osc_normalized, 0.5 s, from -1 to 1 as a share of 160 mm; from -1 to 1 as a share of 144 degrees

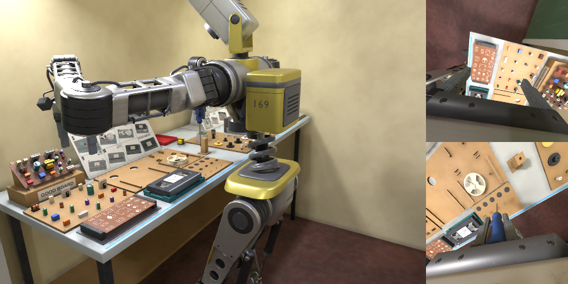R 324 -174 1013, 0 0 -100, -36 -93 0, 25. L 335 383 1043, 0 0 -100, 100 -1 0, 110. Base. Camera -421 881 1304, 52 -80 -30, -84 -54 -2

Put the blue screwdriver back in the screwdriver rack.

[0.333, -0.573, 0.003, 0.004, 0.003, -0.056, 0.72, 0.000, 0.000, 0.000, 0.000, 0.000, 0.000, -1.00, 0.000, 0.000, 0.000]
